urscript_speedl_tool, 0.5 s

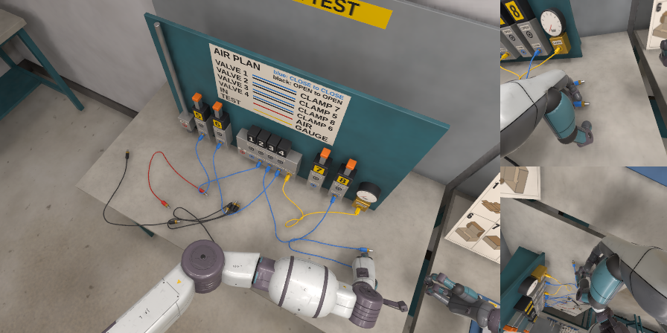R 498 997 153, -76 3 65, 3 100 -2, 8, tips 24 38 133, 26 79 136, 9 54 93. L 364 1140 168, 30 95 -7, -2 -7 -100, 34, tips 23 -20 140, 23 -96 141, 8 -54 93. Base. Camera 1949, -3 88 47, 100 3 0

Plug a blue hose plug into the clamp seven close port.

speedl(in_tool([0.000, 0.000, 0.000, 0.00, 0.00, 0.00]), a=5) # right
rq_move(236) # right
set_thumb([0.000, 0.000, 0.000]) # right
set_index([0.000, 0.000, 0.000]) # right
set_middle([0.000, 0.000, 0.000]) # right
speedl(in_tool([0.007, -0.006, -0.027, 0.00, 0.00, 0.00]), a=5) # left
rq_move(204) # left
set_thumb([0.003, -0.017, -0.013]) # left
set_index([0.004, 0.017, -0.012]) # left
set_middle([0.000, 0.000, 0.000]) # left
set_base([0.000, 0.000, 0.000])
